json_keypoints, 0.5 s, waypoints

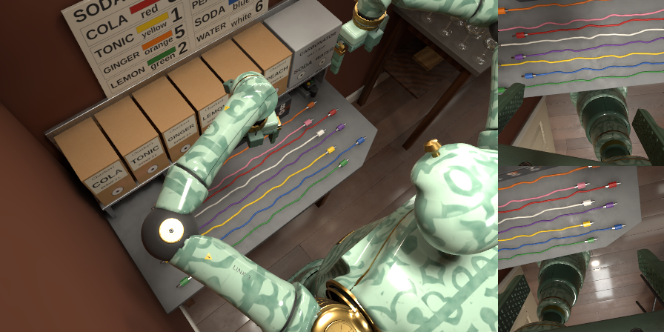R 464 -252 458, 0 0 -100, 0 -100 0, 110. L 442 96 413, 6 -1 -100, -34 -94 -1, 110. Base. Camera 105 371 1212, 33 -27 -90, -61 -79 2
{"right": {"points": [463.9, -251.8, 578.3, 464.1, -186.8, 458.3, 464.1, -316.8, 458.3]}, "left": {"points": [434.4, 97.1, 533.2, 420.1, 35.0, 412.5, 463.8, 157.4, 414.4]}, "base": [0.0, 0.0, 0.000]}

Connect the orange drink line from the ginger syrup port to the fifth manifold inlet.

{"right": {"points": [463.8, -251.7, 578.4, 464.0, -186.8, 458.4, 464.0, -316.8, 458.4]}, "left": {"points": [409.5, 67.0, 406.0, 413.7, -35.2, 315.6, 483.5, 71.8, 291.4]}}
